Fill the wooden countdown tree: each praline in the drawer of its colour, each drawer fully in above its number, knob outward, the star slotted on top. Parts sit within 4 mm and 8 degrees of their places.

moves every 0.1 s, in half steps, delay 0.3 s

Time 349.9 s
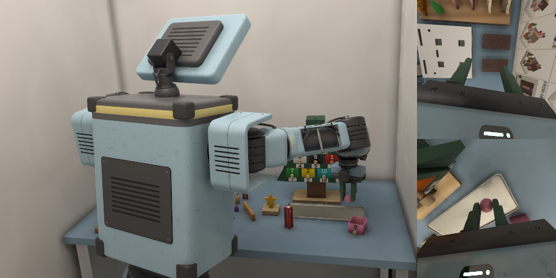C517 R617675620500600500574500433026e598593549 L468644654472595513544501590062e410584668

R499498472500536500500
R499498472500536500500
R501500470499536501500
R501500470500536503500
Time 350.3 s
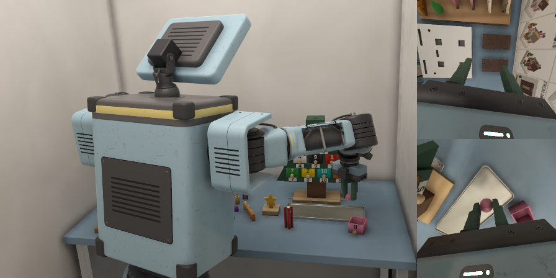C517 R616673614501600500556500417026e601590543 L468644654472595513544501590062e410584668

R498500473501536501500
R499500472500536500500e508488474
R499500469500534500500
R498500468500534500500
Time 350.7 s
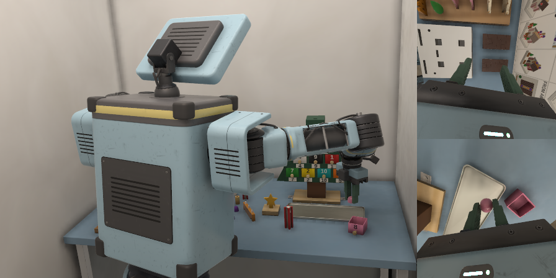C517 R617673607500600500532500405026e603590536 L468644654472595513544501590062e410584668

R498498470500536500500
R496500472499536501500
R498500470499536501500
R498500470500536500500
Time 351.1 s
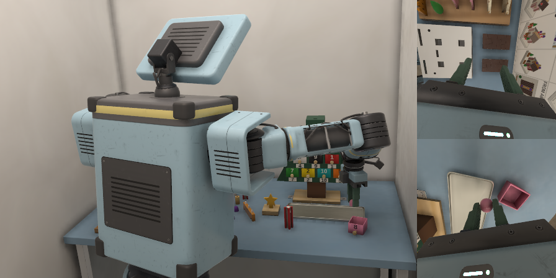C517 R616673601500600500506500400026e605588530 L468644654472595513544501590062e410584668

R498498470500534500500
R496498472500534500500
R498498473500534500500
R499500475500530500500
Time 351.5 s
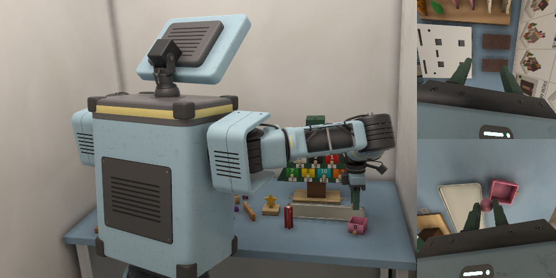C517 R616673595500600500479500402026e605587524 L468644654472595513544501590062e410584668

R501502476500526500500
R499508480500520500500e500496486
R498514484500516500500
R497520492500510500500
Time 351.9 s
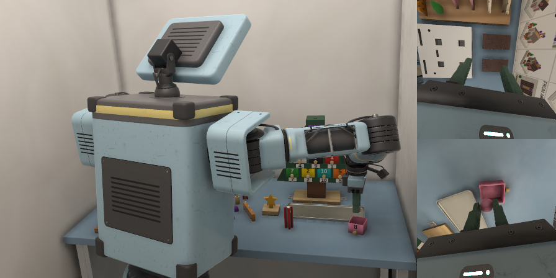C517 R615673589500600500456500410026e606587518 L468644654472595513544501590062e410584668

R498526496
R501516499
hold
hold
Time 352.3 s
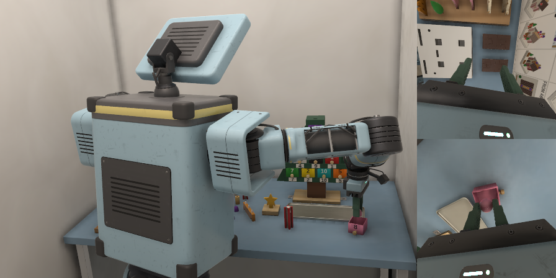C517 R615677586500600500447500415026e606588517 L468644654472595513544501590062e410584668

hold
R500510500
R500518500
R501522501
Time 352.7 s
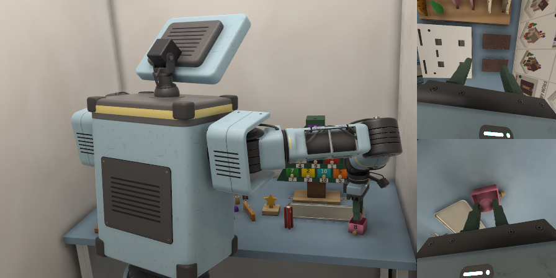C517 R615678586500600500447500415026e606588517 L468644654472595513544501590062e410584668

R501522501
R501522501
R500522500
R500520500
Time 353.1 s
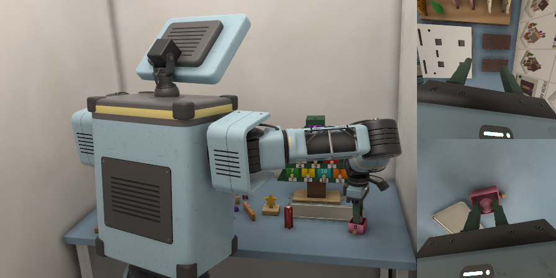C517 R615681586500600500447500415026e606590519 L468644654472595513544501590062e410584668

R500516500
R500510497
hold
R500500500
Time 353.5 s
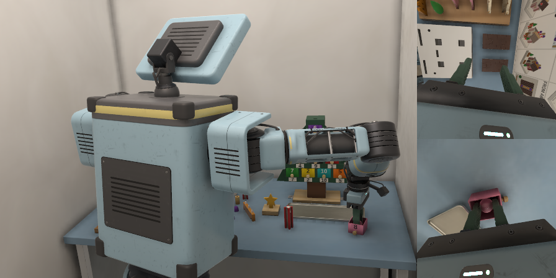C517 R615686586500600500448500415026e605592520 L468644654472595513544501590062e410584668

hold
hold
hold
R500500500500500500504
hold
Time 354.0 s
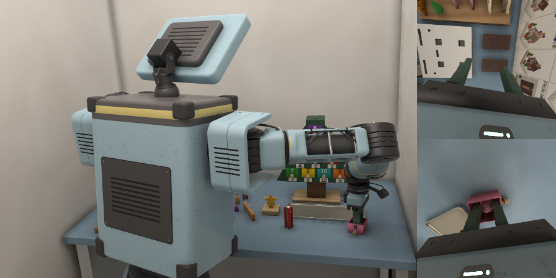C517 R615687586500600500447500415026e605592520 L468644654472595513544501590062e410584668

hold
hold
hold
hold
R500484500
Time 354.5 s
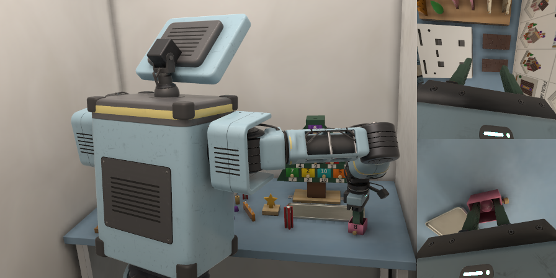C517 R615687586500600500447500415030e605592520 L468644654472595513544501590062e410584668

R501468501
R501462501
R499466501
R499466501499498499500
R500468500499494499500
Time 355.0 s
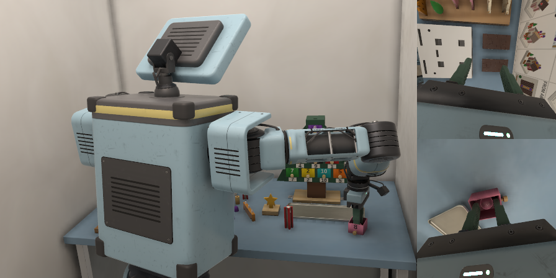C517 R615682586500600500447500415030e606590519 L468644654472595513544501590062e410584668

R500480497497488497500
R498494496496482496500e502488504
R497500497497476494500
R496500499497474492532
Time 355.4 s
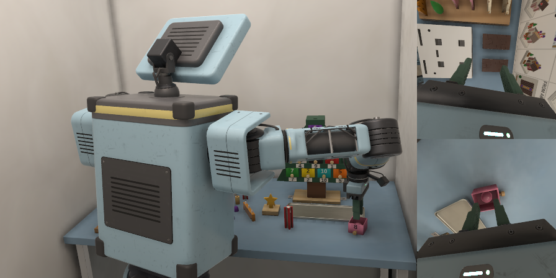C517 R615675586501600500450500413030e606587517 L468644654472595513544501590062e410584668

R498496496497470492500
R497500494497466492500
R497502494497466489500
R496500496498466487500
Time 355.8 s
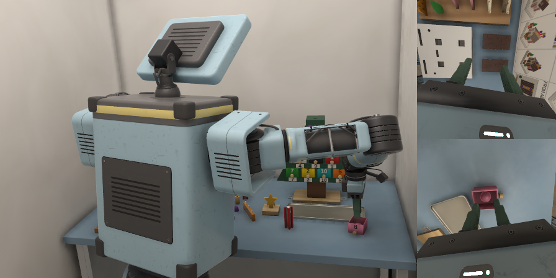C517 R615675586506600498466500406041e606586518 L468644654472595513544501590062e410585669

R497500497498466490500
R497500497500466492500
R497500494501468490500
R498500493501468490500e499510477
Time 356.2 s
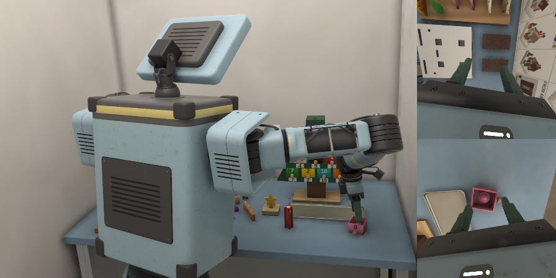C517 R614675584515599499492500400062e606586516 L468644654472595513544501590062e410585669

R497502494501466490500
R496502496502466489500
R497502494502466489500
R498500496504466490500
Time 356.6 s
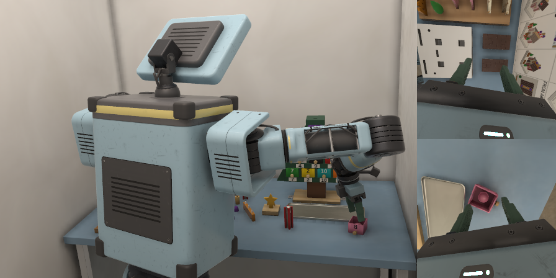C517 R613675583522598504517500401062e606587512 L468644654472595513544501590062e410584668

R498500496505466491500
R496500496505466491500
R497500494505468491500e496512466
R497500494505468491500
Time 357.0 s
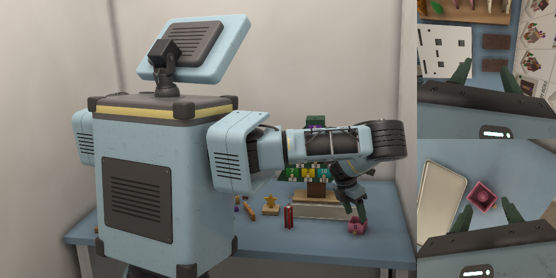C517 R613675582527595512542500409062e605587507 L468644654472595513544501590062e410584668

R497500494505466491500
R496500496507466493500
R496502496508468494500
R497502497508470494500
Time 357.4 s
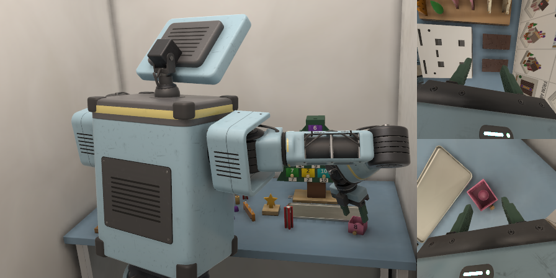C517 R612675581529593523563500422062e604589500 L468644654472595513544501590062e410584669

R498500496507474496500
R500500497506478497500
R500512500504484496500
R501526501503492497500e500514503
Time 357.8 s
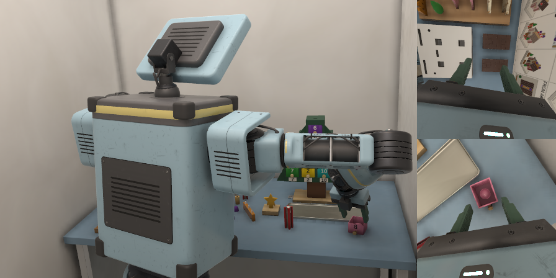C517 R611676581527590535579500439062e603590493 L468644654472595513544501590062e410584668

R500536506500496500500
R502538510
R503532508
R502526504
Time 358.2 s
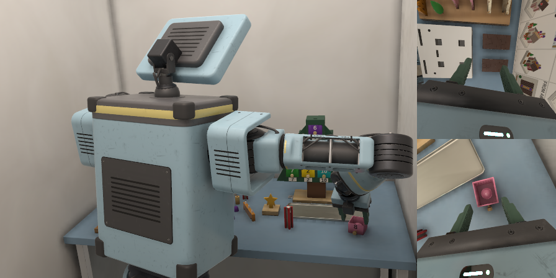C517 R611679581525588539585500447062e603592493 L468644654472595513544501590062e410585669

R500514500
R500504500
hold
hold
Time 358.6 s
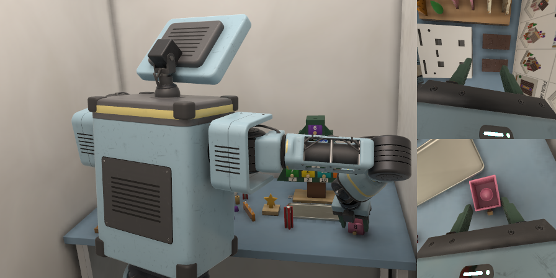C517 R611686582525589539585500448062e604594497 L468644654472595513544501590062e410585669

R500500500500500500495
hold
R500500500500500500495
R500500500500500500495
R500500500500500500495
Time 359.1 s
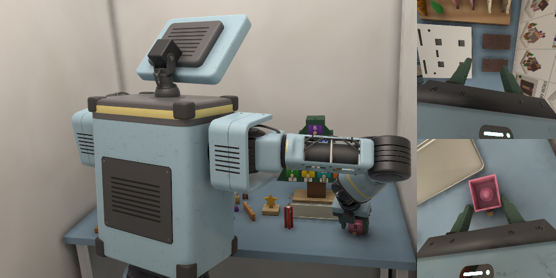C517 R611686582525589539585500448057e604594497 L468644654472595513544501590062e410585669

R500500500500500500495
R500500500500500500495
hold
R500500500500500500495
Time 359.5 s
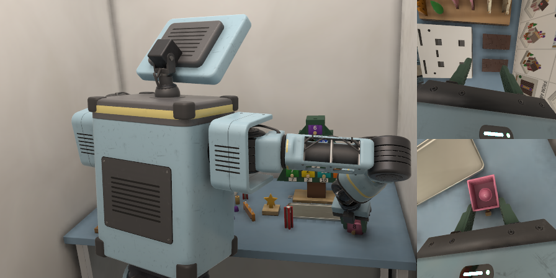C517 R611686582525589539585500448050e604594497 L468644654472595513544501590062e410585669

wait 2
R500486500
R501470499
R501456499
R499448501
R492444514500498500500
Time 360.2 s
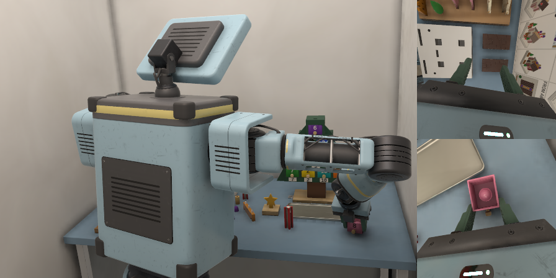C517 R612683582525589539585500448049e603593495 L468644654472595513544501590062e410585669

R482444527500494500500
R472444542500492500500
R463444551500490500500
R459440558500488500500
